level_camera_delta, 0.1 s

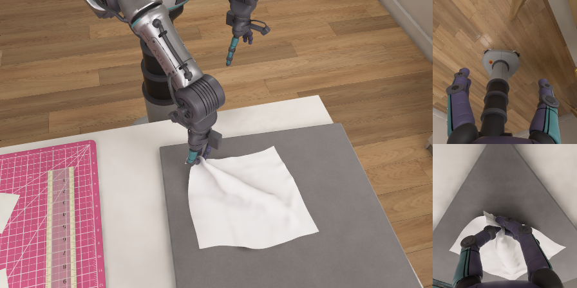R -12 604 395, 0 100 0, 52 0 86, 0, tips 0 -9 94, 8 -6 94, -8 1 92. L 76 608 720, 0 100 0, -52 0 -86, 83, tips 0 50 96, 8 -49 97, -8 -49 97. Camera 1510, 3 82 58, 100 -3 0

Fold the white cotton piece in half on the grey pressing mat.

R491511506t500513493i500489492m500498499
